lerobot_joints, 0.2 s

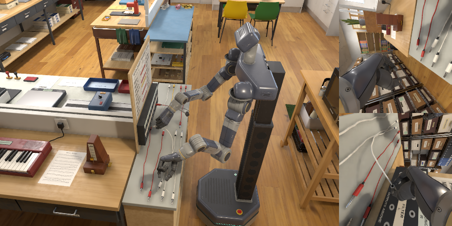R joints 7 37 -57 88 19 -53 -44, 547 93 104, 70 -5 -72, 8 100 1, 2, tips 11 34 124, 17 58 125, 7 45 63, -10 43 56, -22 41 51. L joints 55 29 -4 103 25 -80 -79, 446 563 189, 25 66 -71, -93 36 1, 13, tips 16 -27 124, 16 -66 125, 7 -43 74, -9 -40 66, -22 -39 60. Torso joints 665. Base. Camera 316 1390 1222, 9 -79 -61, -99 -11 -1
{"right_j1.pos": 6.7, "right_j2.pos": 36.8, "right_j3.pos": -57.0, "right_j4.pos": 87.8, "right_j5.pos": 19.2, "right_j6.pos": -53.0, "right_j7.pos": -43.6, "right_grip.pos": 2, "right_thumb_x.pos": 11.5, "right_thumb_y.pos": 34.3, "right_thumb_z.pos": 124.1, "right_index_x.pos": 16.7, "right_index_y.pos": 57.7, "right_index_z.pos": 125.1, "right_middle_x.pos": 6.6, "right_middle_y.pos": 45.2, "right_middle_z.pos": 62.6, "right_ring_x.pos": -10.4, "right_ring_y.pos": 43.2, "right_ring_z.pos": 56.2, "right_little_x.pos": -21.8, "right_little_y.pos": 41.5, "right_little_z.pos": 51.2, "left_j1.pos": 55.2, "left_j2.pos": 29.1, "left_j3.pos": -4.4, "left_j4.pos": 102.8, "left_j5.pos": 25.3, "left_j6.pos": -80.3, "left_j7.pos": -79.4, "left_grip.pos": 13, "left_thumb_x.pos": 15.6, "left_thumb_y.pos": -27.4, "left_thumb_z.pos": 124.1, "left_index_x.pos": 15.6, "left_index_y.pos": -66.3, "left_index_z.pos": 125.1, "left_middle_x.pos": 6.6, "left_middle_y.pos": -43.4, "left_middle_z.pos": 73.7, "left_ring_x.pos": -9.5, "left_ring_y.pos": -39.9, "left_ring_z.pos": 65.6, "left_little_x.pos": -21.6, "left_little_y.pos": -39.1, "left_little_z.pos": 59.9, "t1.pos": 665.2, "forward.pos": 0.0, "left.pos": 0.0, "turn_left.pos": 0.0}

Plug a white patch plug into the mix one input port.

{"right_j1.pos": 6.5, "right_j2.pos": 37.3, "right_j3.pos": -56.8, "right_j4.pos": 86.9, "right_j5.pos": 19.8, "right_j6.pos": -52.4, "right_j7.pos": -43.9, "right_grip.pos": 0, "right_thumb_x.pos": 13.5, "right_thumb_y.pos": 41.8, "right_thumb_z.pos": 122.2, "right_index_x.pos": 17.8, "right_index_y.pos": 49.5, "right_index_z.pos": 122.4, "right_middle_x.pos": 6.6, "right_middle_y.pos": 44.4, "right_middle_z.pos": 63.1, "right_ring_x.pos": -10.6, "right_ring_y.pos": 43.5, "right_ring_z.pos": 56.1, "right_little_x.pos": -21.3, "right_little_y.pos": 41.3, "right_little_z.pos": 51.0, "left_j1.pos": 55.2, "left_j2.pos": 29.1, "left_j3.pos": -4.4, "left_j4.pos": 102.8, "left_j5.pos": 25.3, "left_j6.pos": -80.3, "left_j7.pos": -79.4, "left_grip.pos": 13, "left_thumb_x.pos": 16.1, "left_thumb_y.pos": -27.4, "left_thumb_z.pos": 124.0, "left_index_x.pos": 15.5, "left_index_y.pos": -66.0, "left_index_z.pos": 125.0, "left_middle_x.pos": 6.6, "left_middle_y.pos": -43.5, "left_middle_z.pos": 73.8, "left_ring_x.pos": -9.5, "left_ring_y.pos": -39.9, "left_ring_z.pos": 65.6, "left_little_x.pos": -21.0, "left_little_y.pos": -38.8, "left_little_z.pos": 59.7, "t1.pos": 665.2, "forward.pos": 0.0, "left.pos": 0.0, "turn_left.pos": 0.0}
